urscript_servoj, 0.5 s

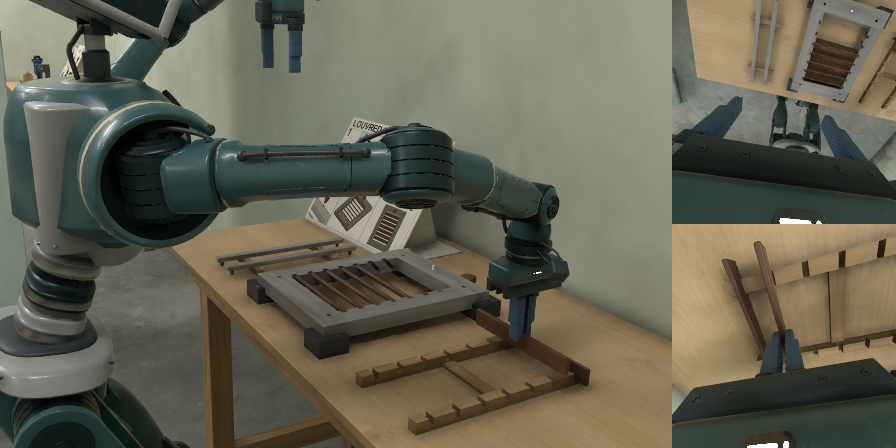R joints 98 39 -120 65 -73 70 -69, 575 -323 864, 1 1 -100, -100 0 -1, 6. L joints 131 38 -90 87 124 -115 57, 404 189 1242, 0 0 -100, 0 -100 0, 110. Torso joints 367. Base. Camera -176 -1083 1344, 46 84 -29, 88 -48 1
servoj([1.7098, 0.6776, -2.0955, 1.1288, -1.2692, 1.2214, -1.1985]) # right
rq_move(241) # right
servoj([2.2921, 0.6580, -1.5790, 1.5151, 2.1573, -2.0112, 0.9901]) # left
rq_move(0) # left
set_torso([0.367])
set_base([0.000, 0.000, 0.0000])

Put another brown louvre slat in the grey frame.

servoj([1.8398, 0.6352, -2.1092, 1.3040, -1.2572, 1.2629, -1.0034]) # right
rq_move(255) # right
servoj([2.2935, 0.6564, -1.5785, 1.5112, 2.1578, -2.0135, 0.9888]) # left
set_torso([0.366])
